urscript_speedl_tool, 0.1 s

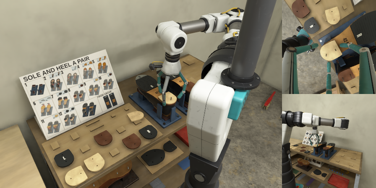R 123 680 831, -1 100 2, 41 -1 91, 88, tips 0 -50 199, 44 26 199, -44 25 199. Base. Camera 823, 0 62 78, 100 0 0

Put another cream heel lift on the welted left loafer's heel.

speedl(in_tool([0.084, -0.187, -0.094, 0.02, -0.04, -0.04]), a=5)
rq_move(126)
set_thumb([0.000, 0.000, 0.000])
set_index([0.000, 0.000, 0.000])
set_middle([0.000, 0.000, 0.000])
set_base([0.000, 0.000, 0.00])
